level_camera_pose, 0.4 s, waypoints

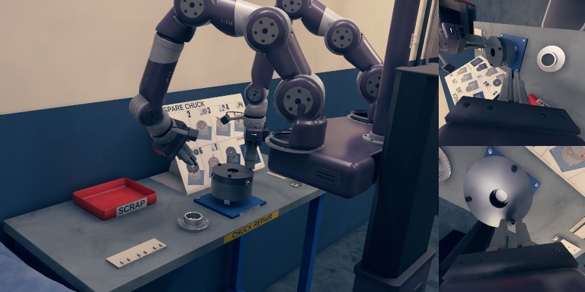R 130 485 1364, 0 100 0, 1 0 100, 20. L -51 426 1201, 47 71 53, -47 71 -53, 4. Base. Camera 616, 2 30 95, 100 -7 0
R533621591500600500501500600020 L487606550547571553453571447004 B500500500

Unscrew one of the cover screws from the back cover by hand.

L487606551547571553453571447000
